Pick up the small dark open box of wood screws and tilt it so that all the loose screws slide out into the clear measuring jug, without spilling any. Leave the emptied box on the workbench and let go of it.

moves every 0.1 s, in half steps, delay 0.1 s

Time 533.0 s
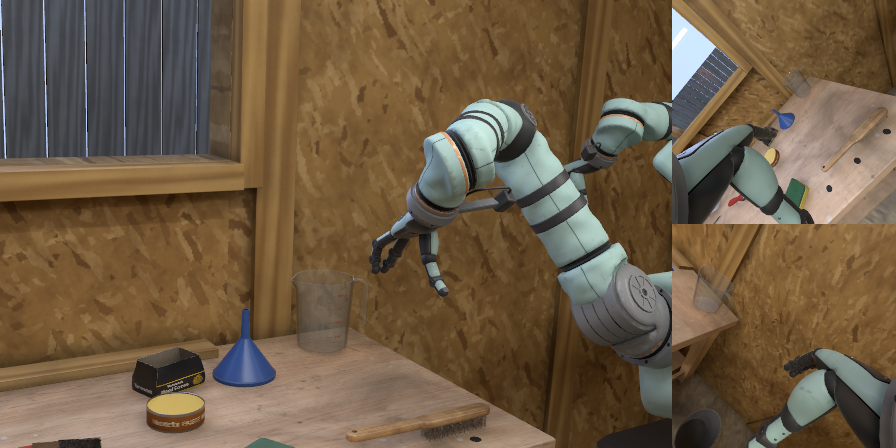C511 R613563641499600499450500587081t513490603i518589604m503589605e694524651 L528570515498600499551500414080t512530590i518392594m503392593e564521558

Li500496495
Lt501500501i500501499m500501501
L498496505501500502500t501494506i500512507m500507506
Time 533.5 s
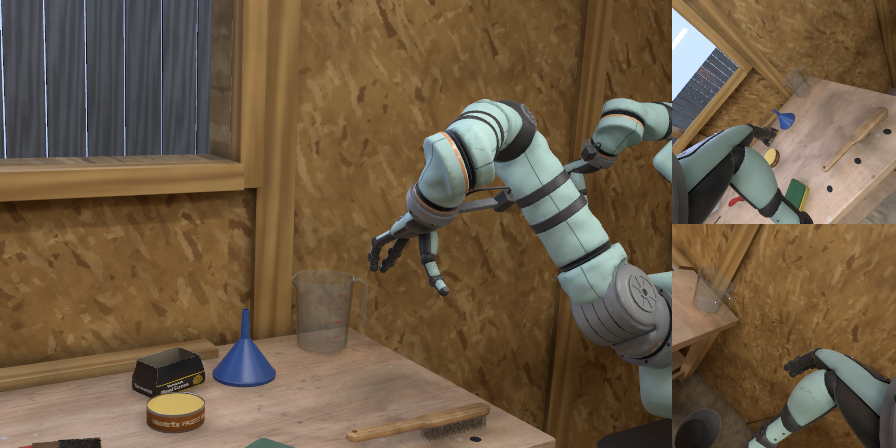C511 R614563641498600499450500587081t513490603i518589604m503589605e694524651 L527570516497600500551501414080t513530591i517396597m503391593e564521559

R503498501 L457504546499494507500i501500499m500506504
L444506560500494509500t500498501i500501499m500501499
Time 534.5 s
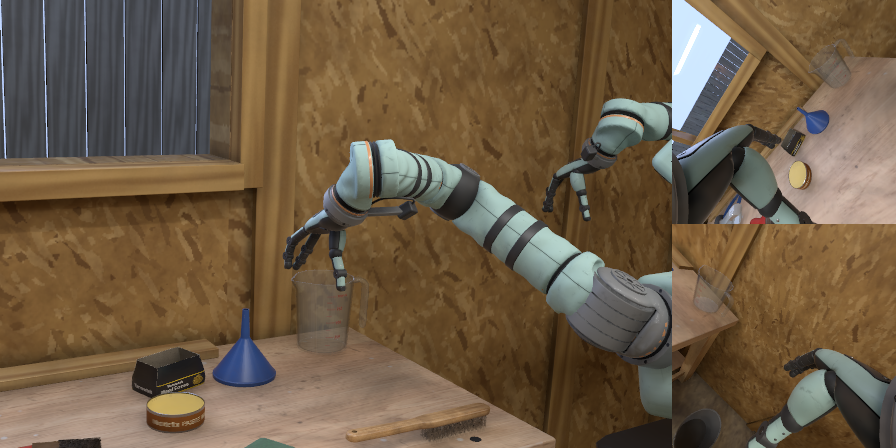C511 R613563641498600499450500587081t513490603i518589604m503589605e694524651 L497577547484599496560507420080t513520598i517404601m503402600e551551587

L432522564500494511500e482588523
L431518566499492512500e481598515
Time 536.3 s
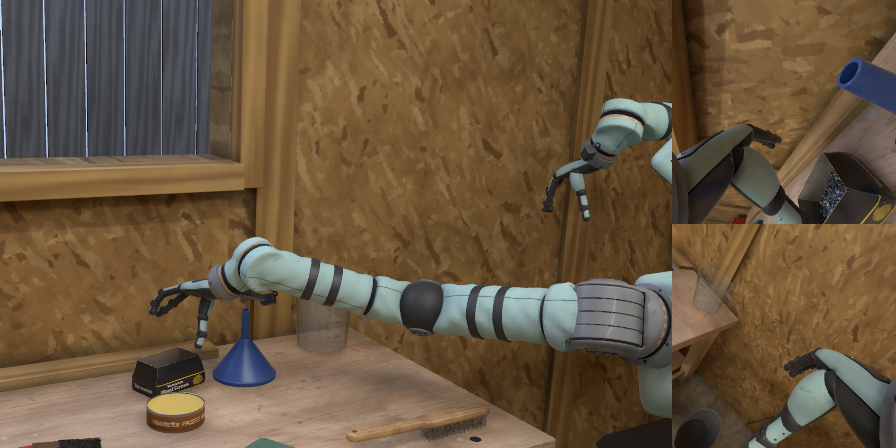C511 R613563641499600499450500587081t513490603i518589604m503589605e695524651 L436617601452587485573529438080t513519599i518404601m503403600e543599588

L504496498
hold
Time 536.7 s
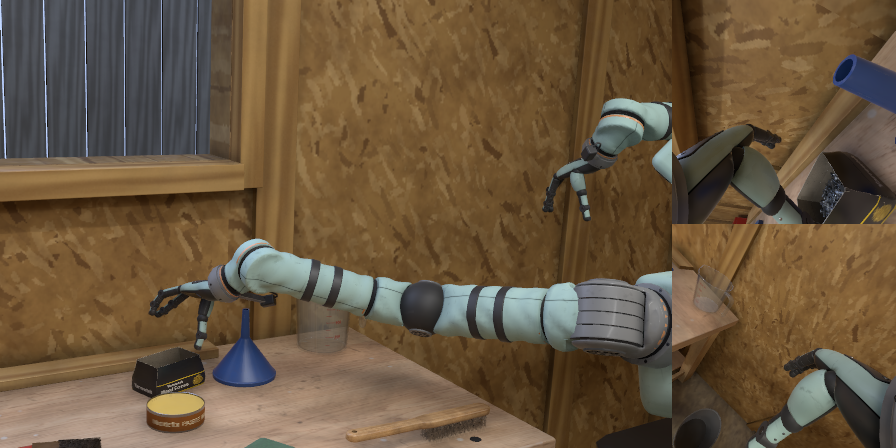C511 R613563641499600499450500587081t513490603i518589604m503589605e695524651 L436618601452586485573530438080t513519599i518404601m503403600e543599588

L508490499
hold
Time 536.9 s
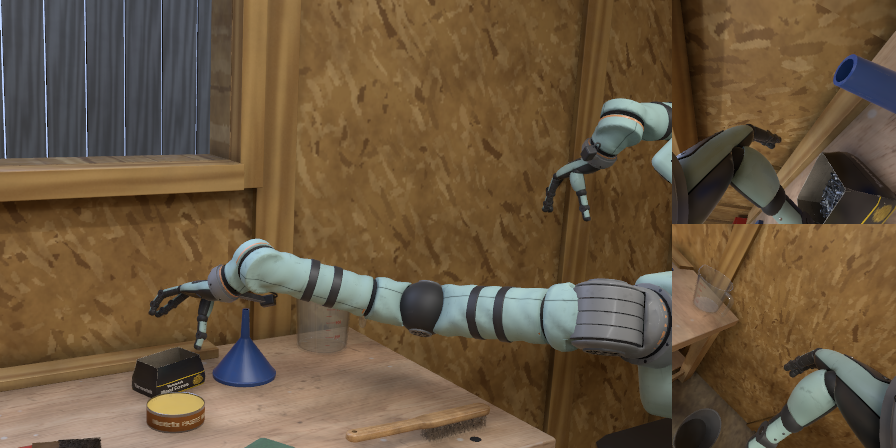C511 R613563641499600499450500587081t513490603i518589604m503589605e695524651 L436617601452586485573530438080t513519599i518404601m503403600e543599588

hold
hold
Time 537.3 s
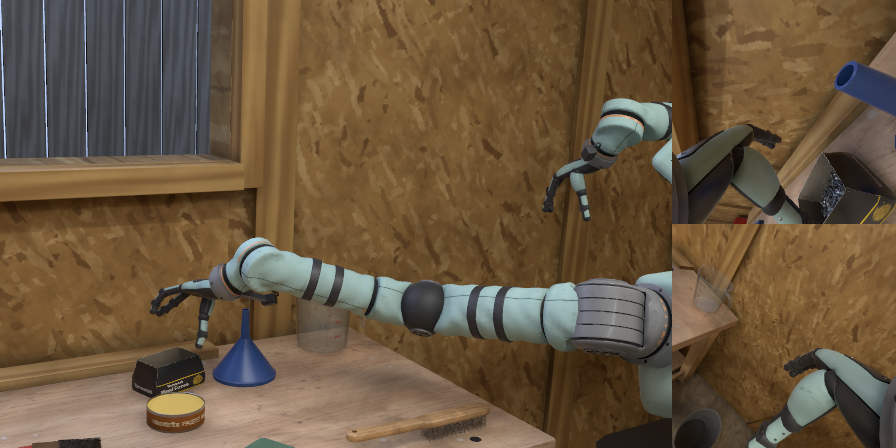C511 R613563641499600499450500587081t513490603i518589604m503589605e695524651 L436617601452586485572530438080t513519599i518404601m503403600e543599589

L498532490
L496548486
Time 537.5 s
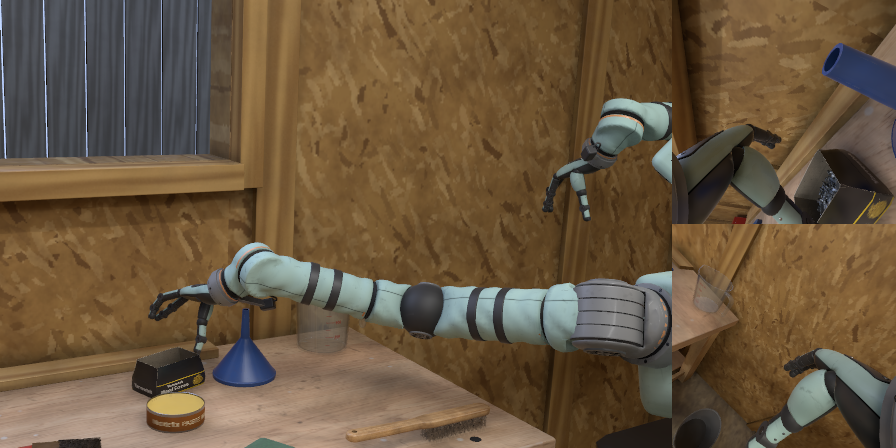C511 R613563641499600499450500587081t513490603i518589604m503589605e695524651 L436620600452586485572530438080t513519599i518404601m503403600e543600588

L496550486
L497546488
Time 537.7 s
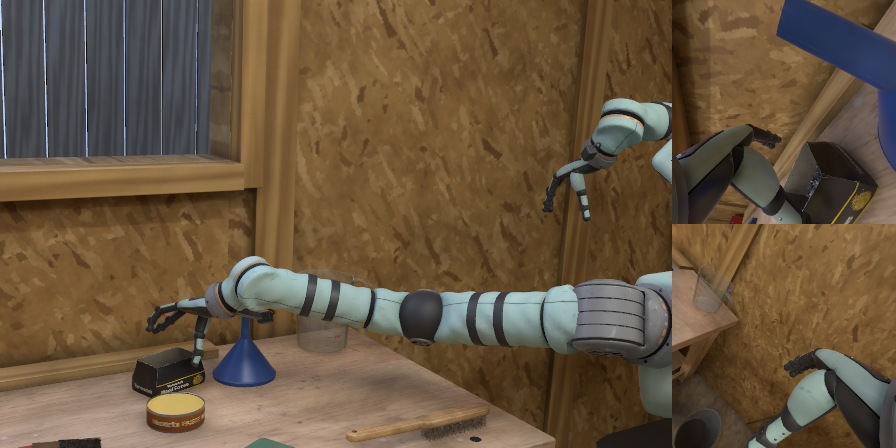C511 R613563641499600499450500587081t513490603i518589604m503589605e695524651 L435626599452586485573530438080t513519599i518404601m503403600e543602587

L498534490
L501522493500498500500
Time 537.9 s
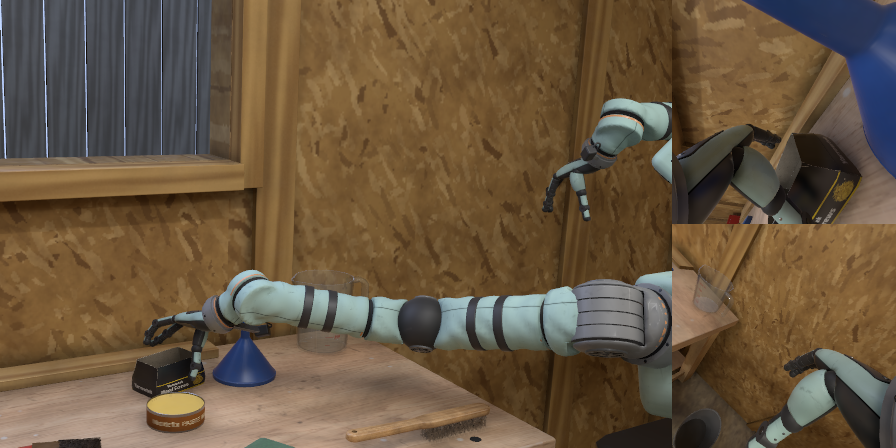C511 R613563641499600499450500587081t513490603i518589604m503589605e695524651 L434630598452586485572530438080t513519599i518404601m503403600e542605585

L503508497
hold
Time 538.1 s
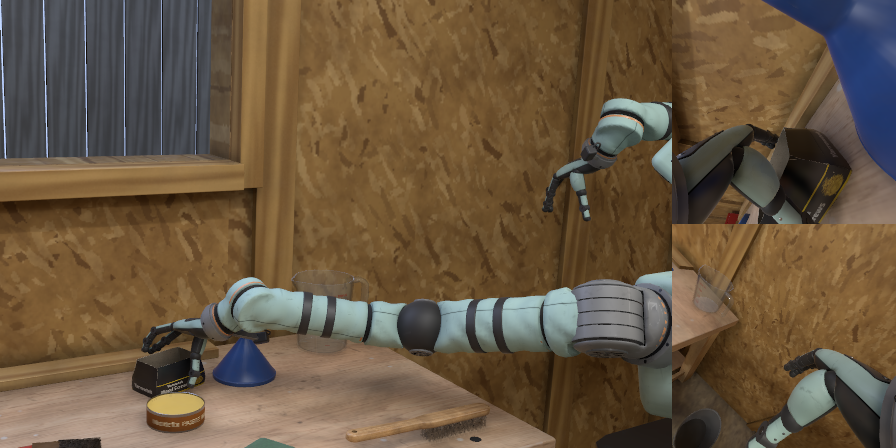C511 R613563641499600499450500587081t513490603i518589604m503589605e695524651 L433633597452586485573530438080t513519599i518404601m503403600e542606584

hold
Lt500497502i500506503m500502502
Lt500491504i500515504m500507504
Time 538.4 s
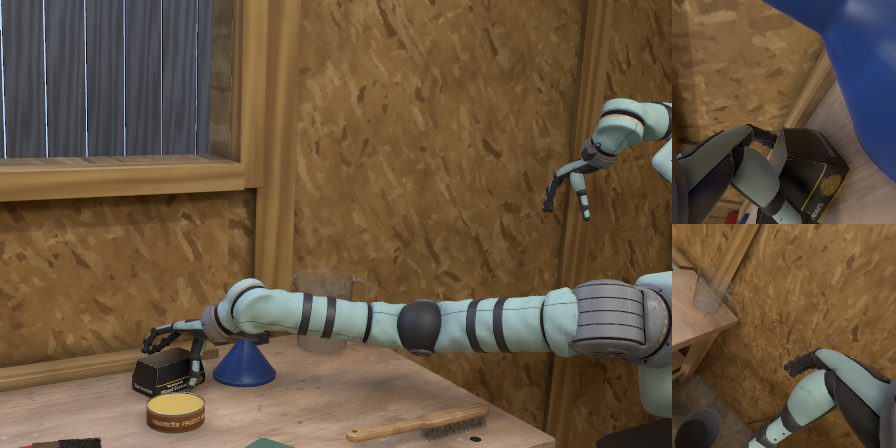C511 R614563641499600499450500587081t513490603i518589604m503589605e695524651 L433634597452586485573530439080t513519599i518404601m503403600e542606584

Lt500488505i500517503m500511504
Li500512501m500512503
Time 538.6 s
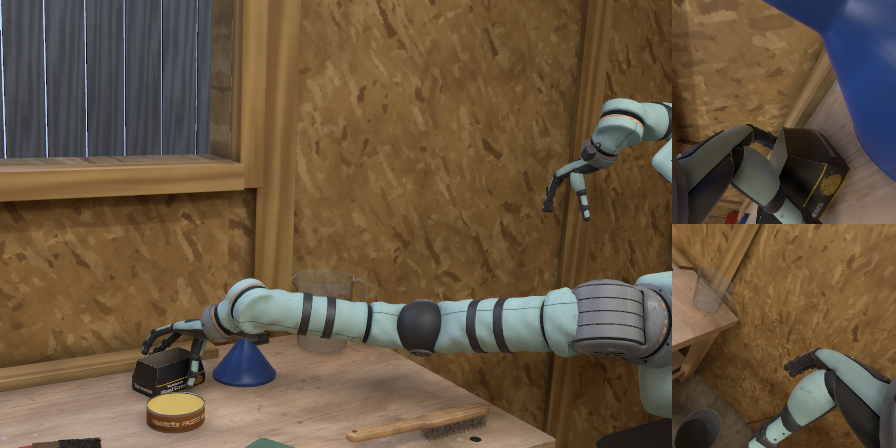C511 R613563641499600499450500587081t513490603i518589604m503589605e695524651 L433634597452586485573530439080t513514601i518414605m503407603e542606584

Li500496499m500510502
Lt500506498m500510501
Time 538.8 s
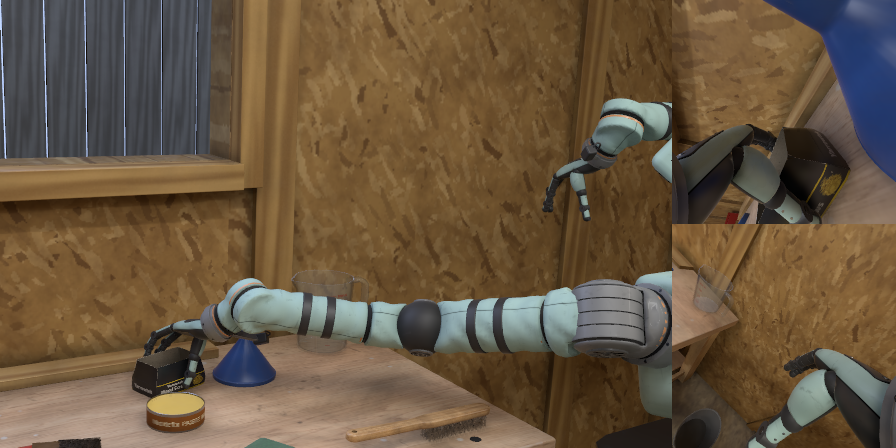C511 R613563641499600499450500587081t513490603i518589604m503589605e695524651 L433634597452586485573530439078t513509603i518422606m503415605e542606584

Lt500504499i500496500m500503500
Lt500490502i500514501m500502500
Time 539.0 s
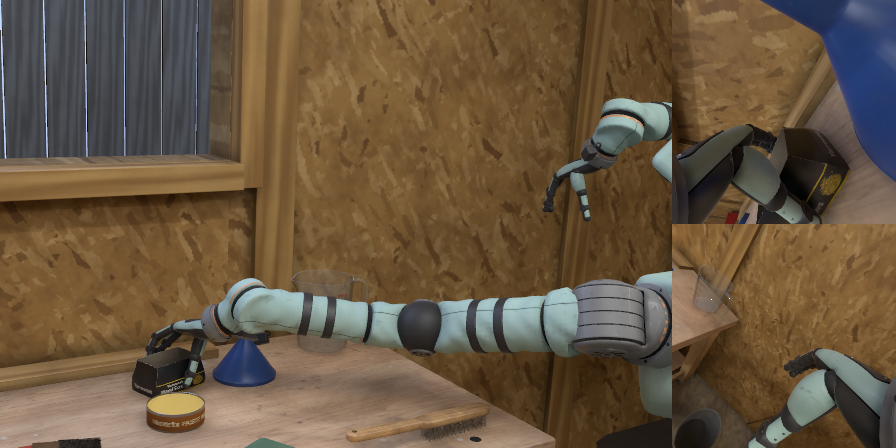C511 R614563641498600499450500587081t513490603i518589604m503589605e695524651 L434634597452586485573530439080t513510603i518414605m503419606e542606584

Lt500474504i499523501m500505500
Lt501464502i499527499m500509500
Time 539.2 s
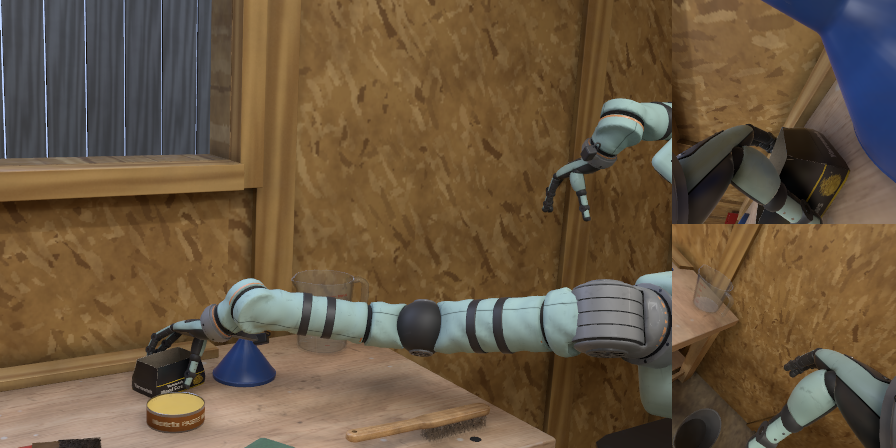C511 R613563641499600499450500587081t513490603i518589604m503589605e695524651 L433634597452586485573530439079t513511603i518418606m503420605e542606584

Lt501466501i499520499
L504492498t502460500i500523496m500511498
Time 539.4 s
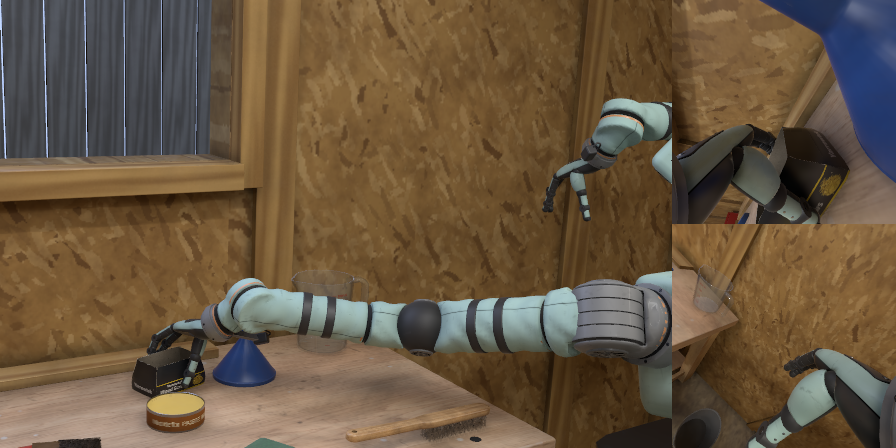C511 R614563641499600499450500587081t513490603i518589604m503589605e695524651 L434634597452586484573529439068t512507604i517427606m504425606e542606584

L502482499t502460500
L502466499t502460500
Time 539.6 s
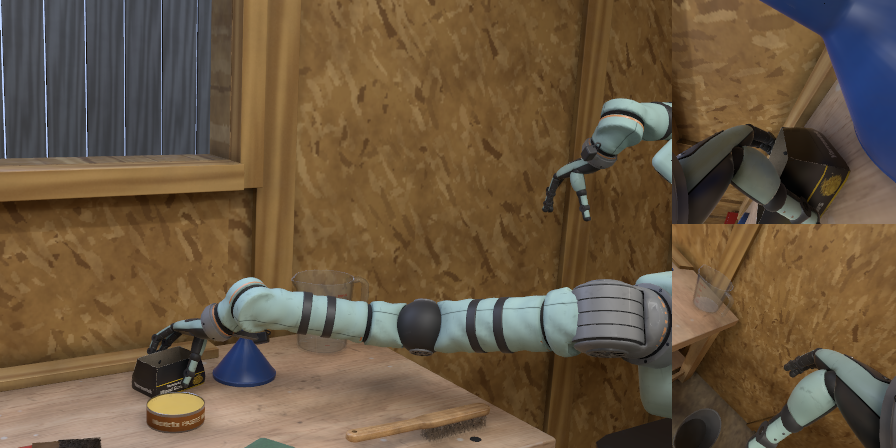C511 R613563641499600499450500587081t513490603i518589604m503589605e695524651 L434634597452587484573529439066t513506604i518429605m504427605e542606584

L506438499501502502500t501461500m500509499
L516412502501504502500
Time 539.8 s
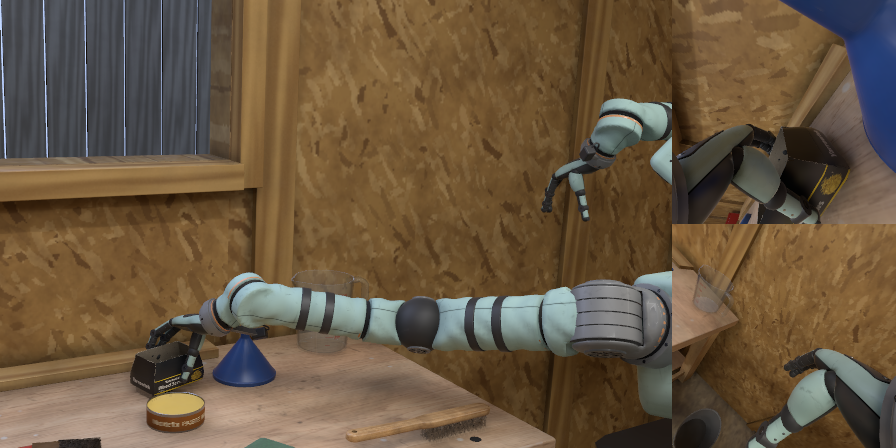C511 R613563641499600499450500587081t513490603i518589604m503589605e695524651 L433630597452587485573529438066t513506604i518428605m504426605e542605584

L525400511501506502500
L531398521502508499500
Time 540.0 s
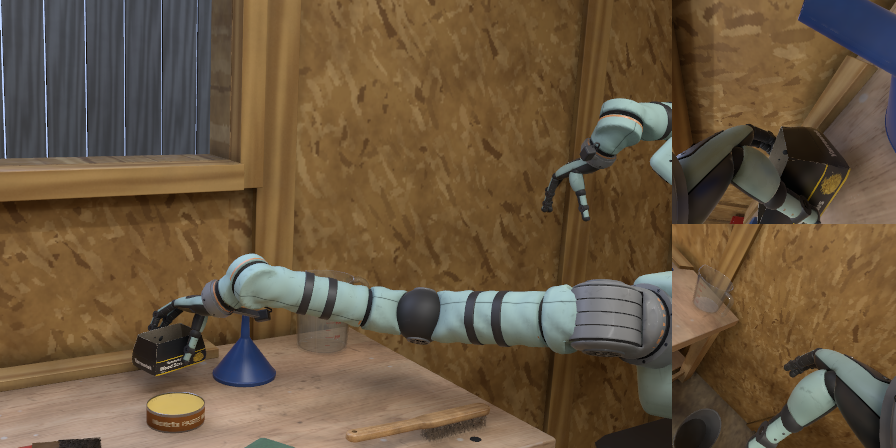C511 R613563641499600499450500587081t513490603i518589604m503589605e695524651 L434621598451586486572530437066t513506605i518428605m504426605e542601586

L543404533505510496500
L554412542509512491500
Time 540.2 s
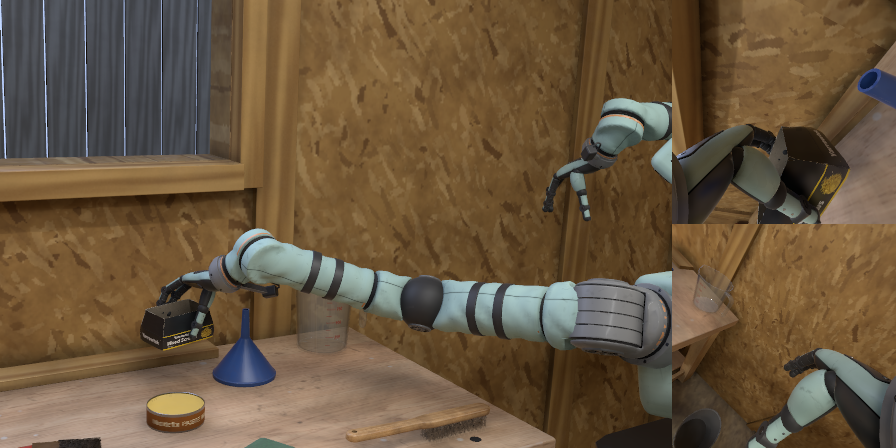C511 R613563641499600499450500587081t513490603i518589604m503589605e695524651 L438610601452587488570530435066t513506605i518428605m504426605e543597589

L564420550512512488500e520470530
L573426555514510487500
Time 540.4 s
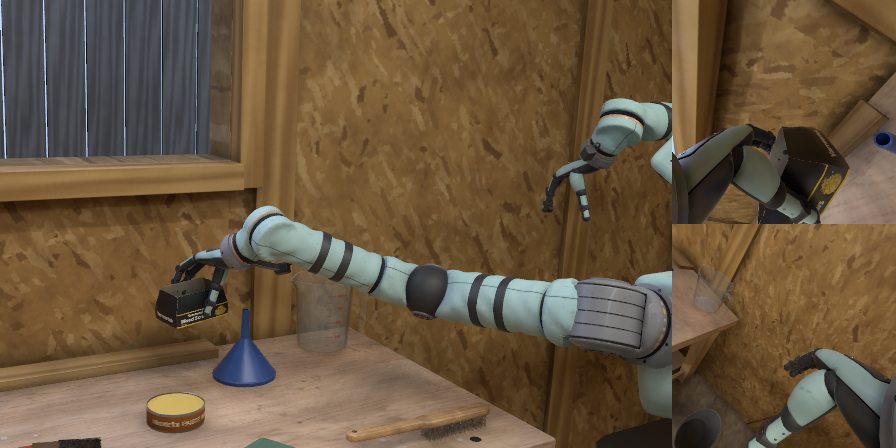C511 R613563641499600499450500587081t513490603i518589604m503589605e695524651 L442604605454588492568530434066t513505605i518428605m504426605e545592592

L577436560513510485500
L581444562515510484500
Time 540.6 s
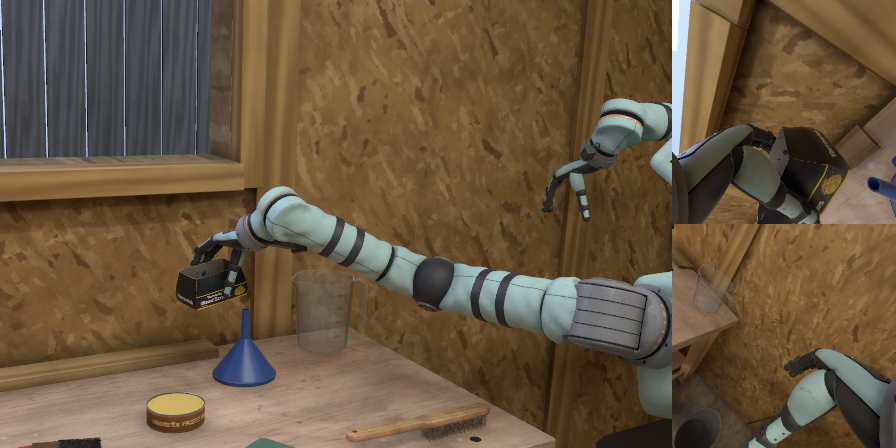C511 R613563641499600499450500587081t513490603i518589604m503589605e695524651 L452595612459591500567530432066t513505605i518428605m504426605e548590596

L581454562513508485500
L579464563510508484500
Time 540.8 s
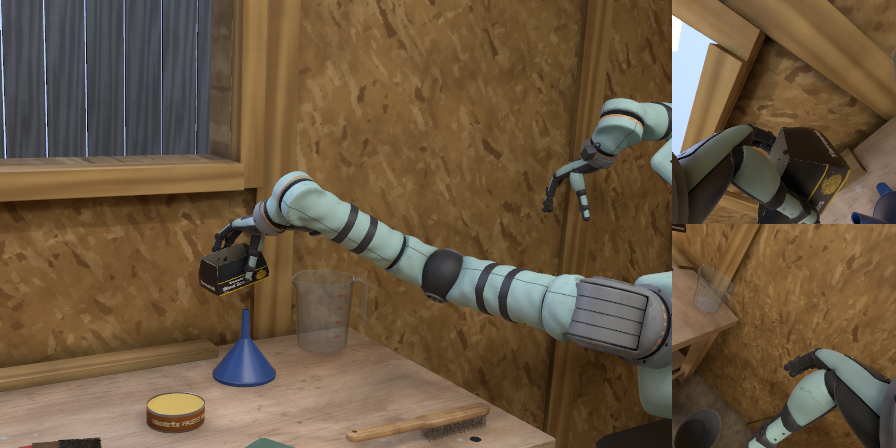C511 R613563641499600499450500587081t513490603i518589604m503589605e695524651 L461590619464593506566530431066t513505605i518428605m504426605e552587601

L580472565509506487500
L581476569509506487500t502463500
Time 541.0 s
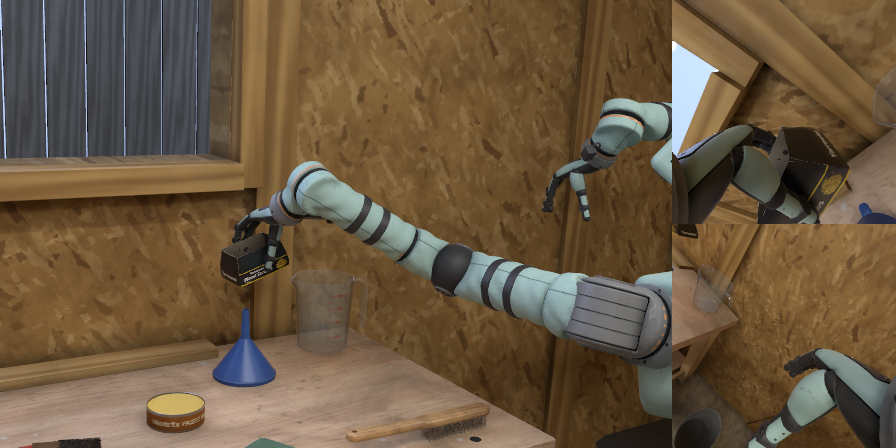C511 R613563641499600499450500587081t513490603i518589604m503589605e695524651 L469587626469595510566529431066t512505605i518428605m504426605e557586605

L584478570508506490500
L585482567507506490500
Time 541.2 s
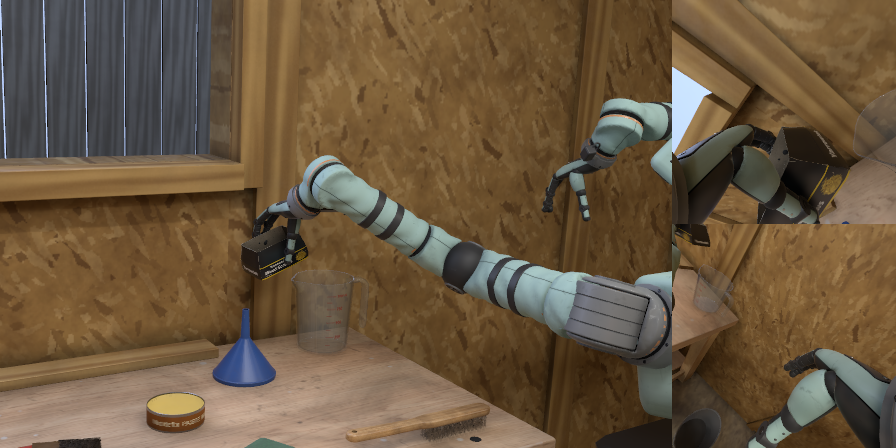C511 R613563642499600499450500587081t513490603i518589604m503589605e695524651 L478586634473595514566529430066t512505605i518428605m504426605e563585609

L585484567505506491500
L585484567504504494500
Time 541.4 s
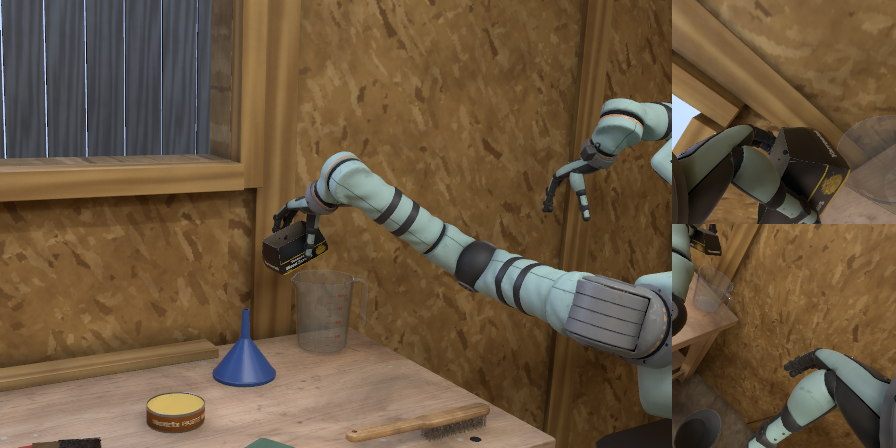C511 R613563642499600499450500587081t513490603i518589604m503589605e695524650 L485585639476596516565529430066t512505605i518428605m504426605e569586613

L587486572502504495500
L588490574502504495500
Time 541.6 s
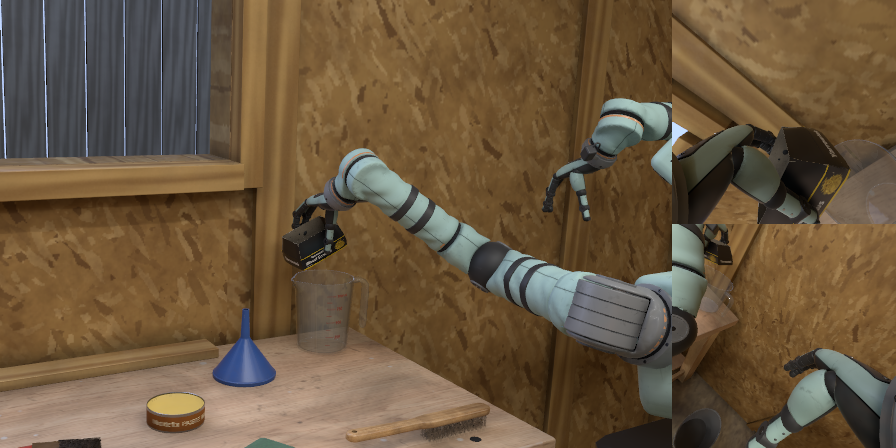C511 R613563641499600499450500587081t513490603i518589604m503589605e694524650 L496584649478596518565528429066t512505605i518428605m504426605e576586616

L585494571503502497500
L577496564e537532510
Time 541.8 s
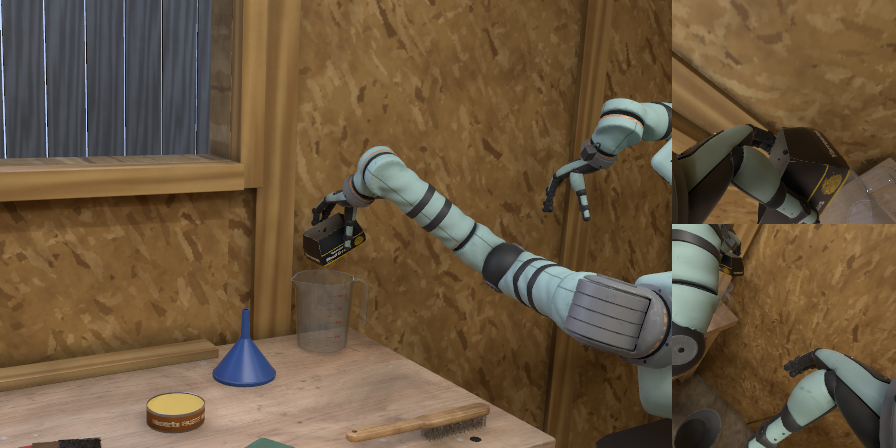C511 R613563642499600499450500587081t513490603i518589604m503589605e694524650 L506583657480596519565528429066t512505605i518428605m504426605e583587619

L563496546502502499500e516538502
L544496530t503464500e504528498
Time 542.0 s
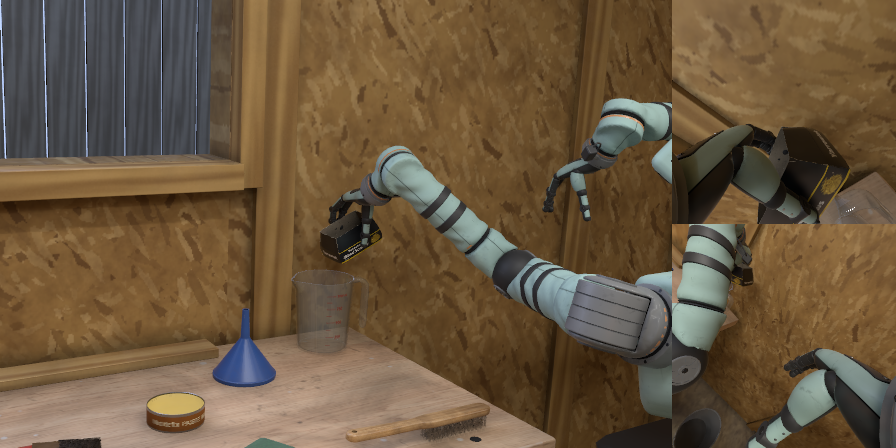C511 R614563642499600499450500587081t513490603i518589604m503589605e694524650 L514583664480596520565528429066t513505605i518428605m504426605e588590620

L521494512e497514497
L507494501
